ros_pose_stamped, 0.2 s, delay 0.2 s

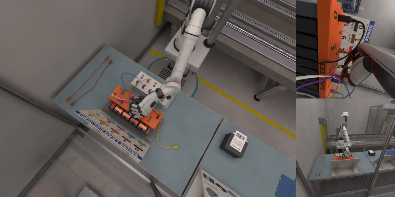R 726 -54 165, 31 -84 -45, 95 32 7, 0, tips 24 52 155, 26 78 157, 9 64 89, -14 61 79, -31 60 72. Base. Camera 943 160 1113, -32 -14 -94, -53 85 5
pose: {position: {x: 0.7262, y: -0.0541, z: 0.1655}, orientation: {x: 0.512, y: 0.681, z: -0.282, w: 0.441}}
gripper: {position: 0.0000}
thumb: {thumb_x: 0.0236, thumb_y: 0.0520, thumb_z: 0.1550}
index: {index_x: 0.0265, index_y: 0.0778, index_z: 0.1573}
middle: {middle_x: 0.0092, middle_y: 0.0638, middle_z: 0.0889}
ring: {ring_x: -0.0145, ring_y: 0.0607, ring_z: 0.0791}
little: {little_x: -0.0314, little_y: 0.0599, little_z: 0.0718}
base: {forward: 0.0000, left: 0.0000, turn_left: 0.000}

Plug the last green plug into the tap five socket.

pose: {position: {x: 0.7256, y: -0.0543, z: 0.1568}, orientation: {x: 0.512, y: 0.681, z: -0.282, w: 0.440}}
thumb: {thumb_x: 0.0258, thumb_y: 0.0610, thumb_z: 0.1510}
index: {index_x: 0.0282, index_y: 0.0688, index_z: 0.1523}
middle: {middle_x: 0.0092, middle_y: 0.0637, middle_z: 0.0889}
ring: {ring_x: -0.0145, ring_y: 0.0617, ring_z: 0.0791}
little: {little_x: -0.0307, little_y: 0.0598, little_z: 0.0718}
